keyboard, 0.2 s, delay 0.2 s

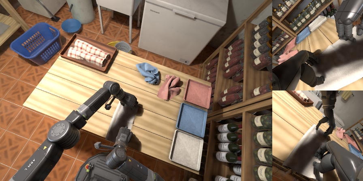R -6 842 54, 0 100 4, 33 -4 94, 16, tips 14 31 124, 21 62 126, 4 62 125, -13 57 122, -27 59 109. L 28 842 232, 2 100 -1, -95 2 32, 50, tips 15 -14 124, 21 -79 125, 4 -79 125, -13 -80 122, -27 -82 109. Base. Camera 858, 9 92 38, 100 -9 0

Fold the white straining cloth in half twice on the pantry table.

R> x1 index 0 -1 0 little 0 -1 0 L> x3 thumb 0 0 1
